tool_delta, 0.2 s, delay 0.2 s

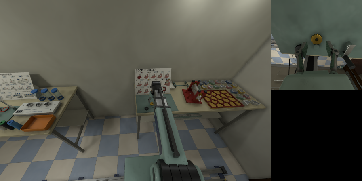R 175 740 605, 0 100 0, 98 0 20, 58. Base. Camera 791, 0 69 72, 100 0 0

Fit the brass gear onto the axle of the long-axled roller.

R500500510500500500499
